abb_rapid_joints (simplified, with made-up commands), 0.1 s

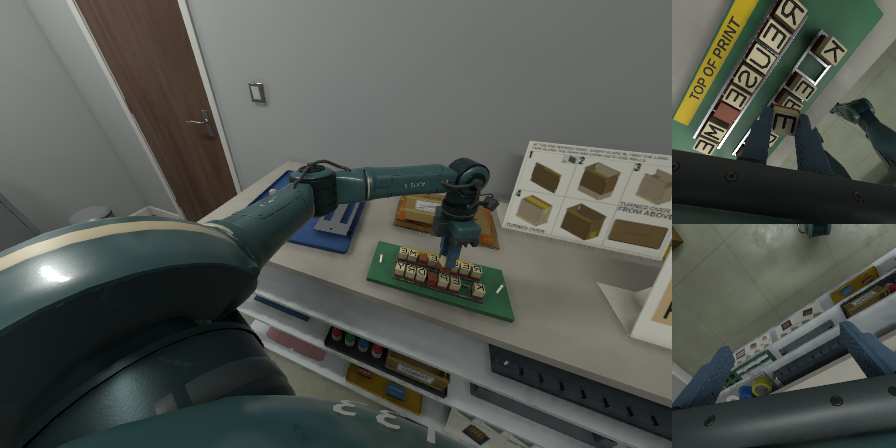R joints -4 110 28 126 -61 96 -137, 306 -329 1148, 0 0 -100, 0 100 0, 110. L joints 80 27 -78 71 -93 90 0, 556 131 964, -4 -14 -99, -68 -72 13, 24. Torso joints 429. Base. Head 44 38. Camera 91 60 1370, 57 55 -61, 70 -72 0
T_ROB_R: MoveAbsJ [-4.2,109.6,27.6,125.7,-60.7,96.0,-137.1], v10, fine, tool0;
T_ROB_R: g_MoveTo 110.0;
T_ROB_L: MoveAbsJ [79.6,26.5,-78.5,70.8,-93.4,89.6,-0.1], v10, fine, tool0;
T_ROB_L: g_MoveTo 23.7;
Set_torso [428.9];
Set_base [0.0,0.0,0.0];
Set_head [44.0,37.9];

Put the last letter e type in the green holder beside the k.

T_ROB_R: MoveAbsJ [-4.2,109.6,27.6,125.7,-60.6,96.0,-137.1], v10, fine, tool0;
T_ROB_L: MoveAbsJ [79.9,19.4,-78.3,63.7,-92.7,88.2,-15.9], v300, fine, tool0;
T_ROB_L: g_MoveTo 10.7;
Set_base [0.0,0.1,0.0];
Set_head [43.9,37.9];
